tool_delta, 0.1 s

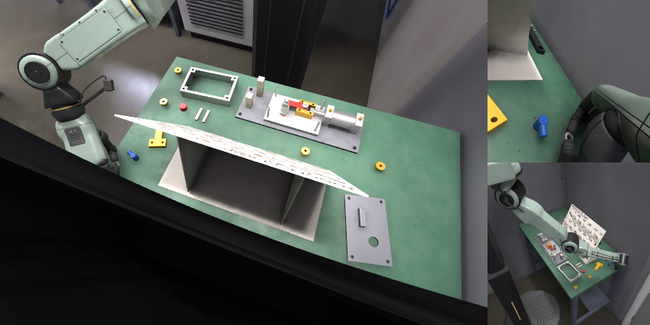R -360 582 246, 1 100 -3, 27 -3 -96, 3, tips 22 40 128, 25 70 130, 8 53 80, -13 50 71. Base. Camera 1405, -1 92 40, 100 1 0

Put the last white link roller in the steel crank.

R500500497500500500497t501502499i500499499m500500500r500500500 B500500500
